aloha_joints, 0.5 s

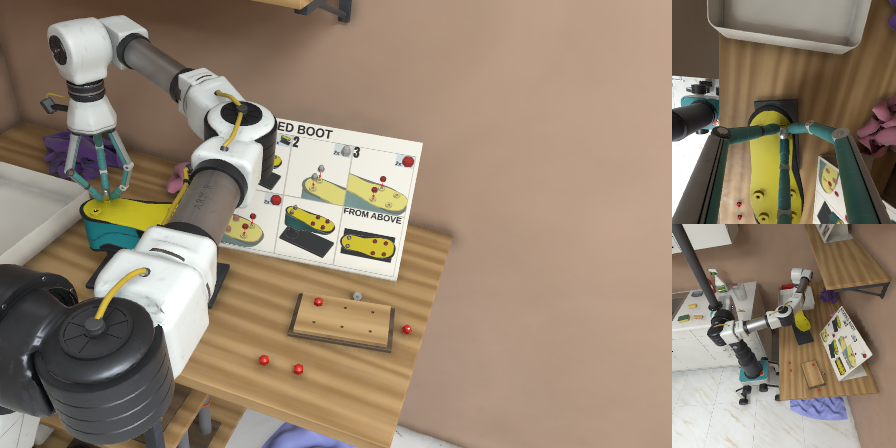R joints 99 -2 -85 64 -88 97 -89, 539 177 184, 0 0 -100, 91 -41 0, 14, tips 0 -14 198, 11 6 199, -11 8 198. Torso joints 309. Camera -238 -471 840, 78 19 -60, 29 -95 8
[1.727, -0.027, -1.476, 1.123, -1.536, 1.689, -1.559, 0.08, 0.000, -0.014, 0.198, 0.011, 0.006, 0.199, -0.011, 0.008, 0.198, 0.309]

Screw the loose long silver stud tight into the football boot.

[1.723, -0.030, -1.467, 1.120, -1.543, 1.696, -0.165, 0.00, 0.000, 0.000, 0.193, -0.008, -0.005, 0.191, 0.006, -0.005, 0.190, 0.309]
